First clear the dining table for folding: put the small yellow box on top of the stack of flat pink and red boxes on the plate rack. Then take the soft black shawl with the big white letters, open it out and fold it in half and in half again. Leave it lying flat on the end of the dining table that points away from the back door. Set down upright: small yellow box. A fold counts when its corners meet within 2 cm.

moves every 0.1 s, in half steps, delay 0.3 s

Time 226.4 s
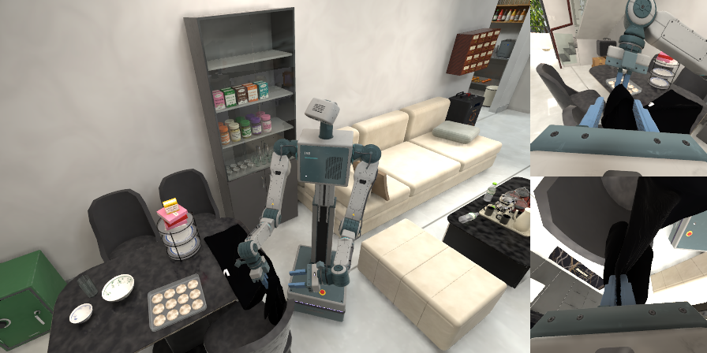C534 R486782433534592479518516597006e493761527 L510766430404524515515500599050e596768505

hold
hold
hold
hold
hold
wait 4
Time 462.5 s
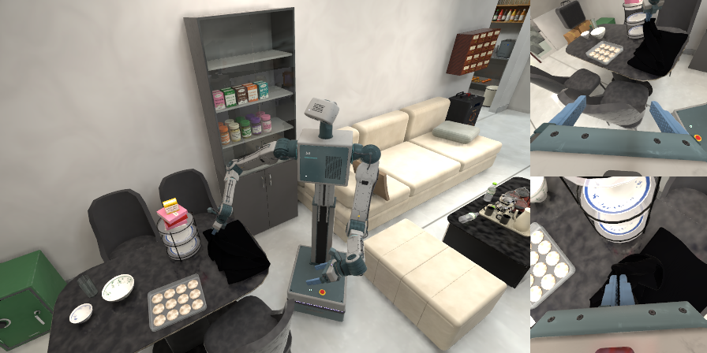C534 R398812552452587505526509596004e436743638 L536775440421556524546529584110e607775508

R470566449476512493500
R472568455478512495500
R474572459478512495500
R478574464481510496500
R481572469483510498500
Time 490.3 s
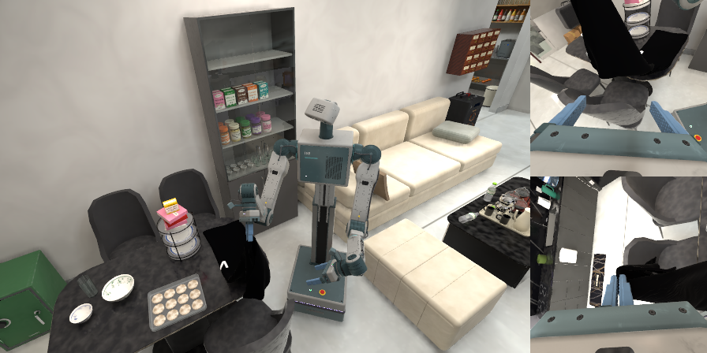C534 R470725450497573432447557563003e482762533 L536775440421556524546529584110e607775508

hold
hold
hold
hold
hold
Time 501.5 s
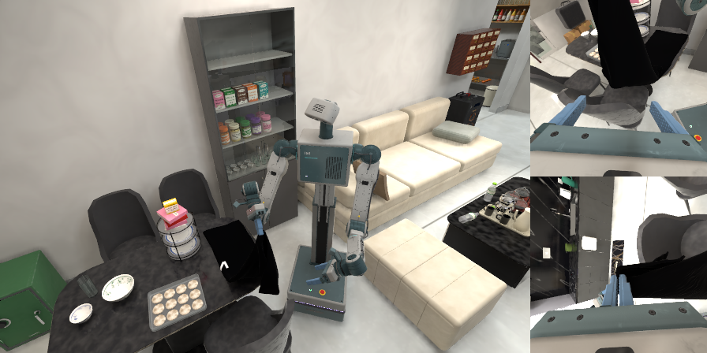C534 R482727461516562424456574551003e477771547 L536775440421556524546529584110e607775508

hold
hold
hold
hold
hold
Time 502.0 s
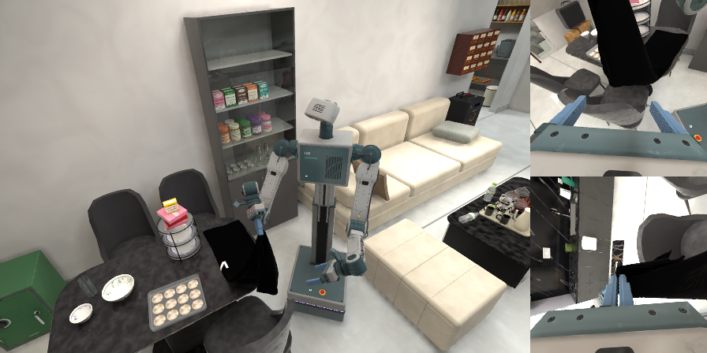C534 R482727461516562424456574551003e477771547 L536775440421556524546529584110e607775508

hold
hold
hold
hold
hold
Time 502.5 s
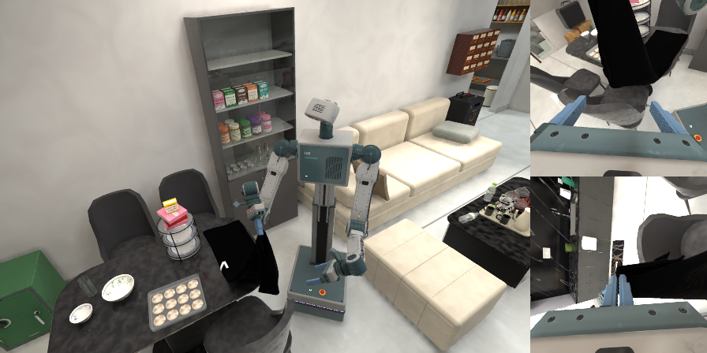C534 R482727461516562424456574551003e477771547 L536775440421556524546529584110e607775508

hold
hold
hold
hold
hold
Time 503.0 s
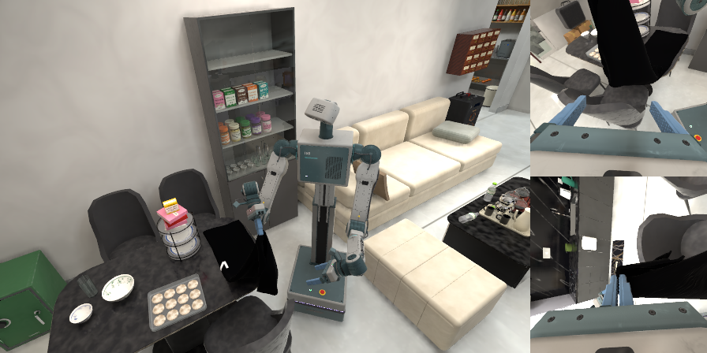C534 R482727461516562424456574551003e477771547 L536775440421556524546529584110e607775508

hold
hold
hold
hold
hold
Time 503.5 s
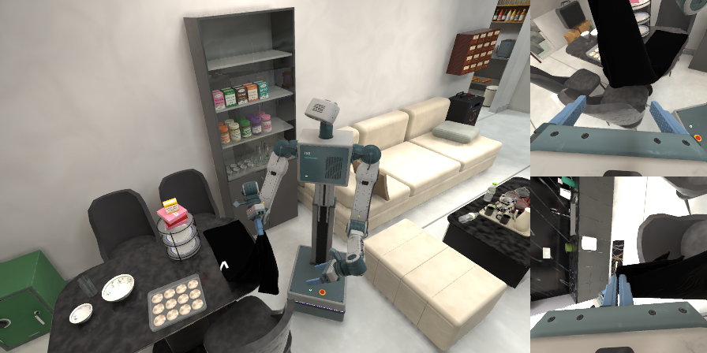C534 R482727461516562424456574551003e477771547 L536775440421556524546529584110e607775508

hold
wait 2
R501498494496504511500
R497500488495508524500
R497502484493512534500
R495500487494514536500
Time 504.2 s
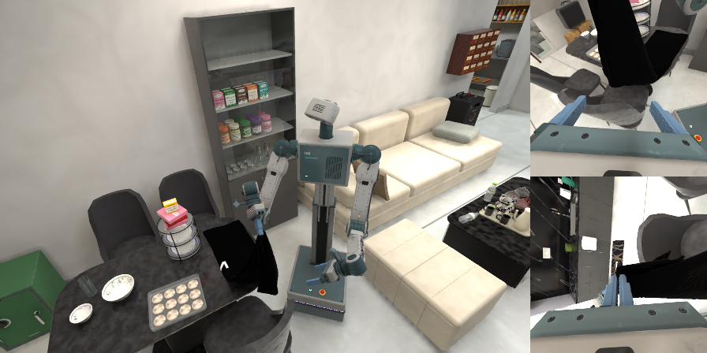C534 R482727461516562424456574551003e477771547 L536775440421556524546529584110e607775508

R492500492496516536500
R487500497498518535500
R482502502499520535500
R476502503501522534500
R473504506503524534500
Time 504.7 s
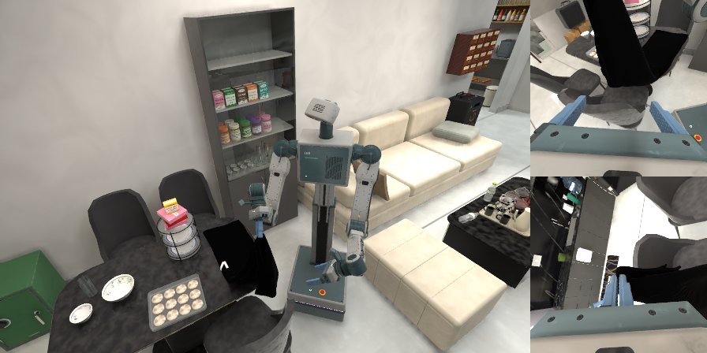C534 R480728457497561421445565552003e491774543 L536775440421556524546529584110e607775508

R469504507505526534500
R467506507505526532500
R462506506503526532500
R458508505503526532500
R455508502503526532500
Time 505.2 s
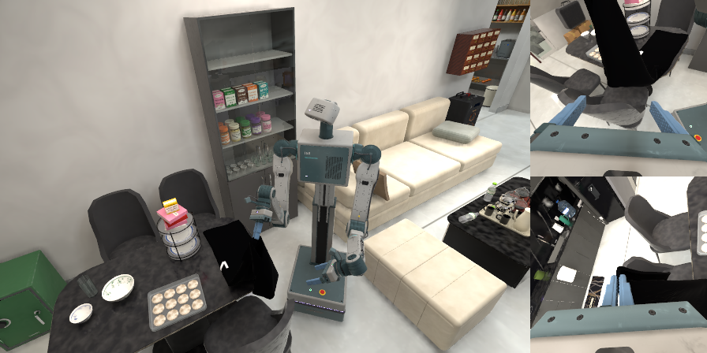C534 R475730457472558423439551561003e507777541 L536775440421556524546529584110e607775508

R455508500501526534500
R454508498499524535500
R456508495499522535500
R459504493500518537500
R465504491500516537500
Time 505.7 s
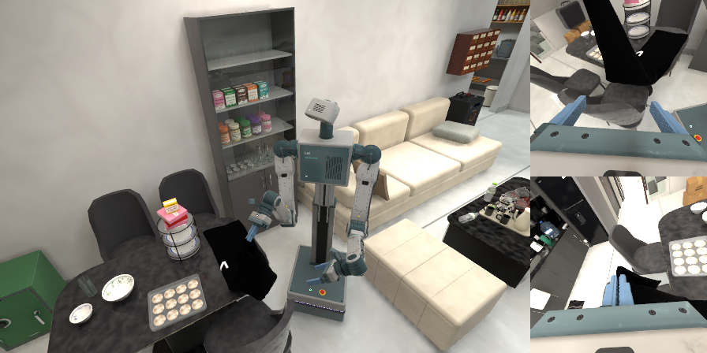C534 R466732458443549434443534574003e518778542 L536775440421556524546529584110e607775508

R471504490500512539500
R477504487500508539500
R484504485500504539500
R492502490502502528500
hold
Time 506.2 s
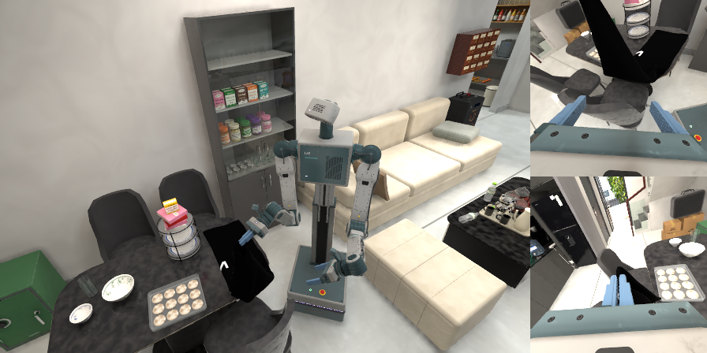C534 R457734455424531443446519582003e523781546 L536775440421556524546529584110e607775508

hold
hold
hold
hold
R498498502
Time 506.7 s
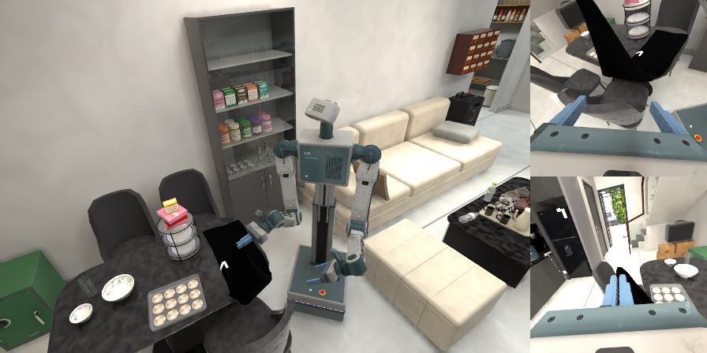C534 R455735453418517445445509583003e525783549 L536775440421556524546529584110e607775508

hold
R499498504500500502500
hold
R501496504
hold
